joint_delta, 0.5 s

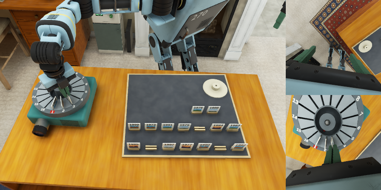R joints 106 119 -83 81 -87 92 -45, 145 -768 156, 0 1 -100, -12 99 1, 2. L joints 125 37 -75 113 108 -106 80, 407 145 284, 0 0 -100, 0 -100 0, 110. Torso joints 438. Base. Camera 736 -804 818, -50 34 -80, 56 83 0

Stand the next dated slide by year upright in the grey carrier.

R503504493506502490501498 B500500500
